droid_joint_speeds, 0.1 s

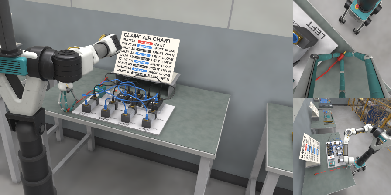R joints 88 12 -120 81 -88 60 153, 480 42 851, 0 0 -100, -11 99 0, 18, tips 0 -16 199, 14 8 199, -13 7 198. Torso joints 465. Base. Camera -938 -674 1803, 86 14 -48, 19 -98 5

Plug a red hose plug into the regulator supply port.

[0.00, 0.00, 0.00, 0.00, 0.00, 0.00, 0.00, 1.00, 0.000, -0.043, 0.011, 0.062, 0.030, 0.022, -0.049, 0.033, 0.020, 0.000, 0.000, 0.000, 0.00]
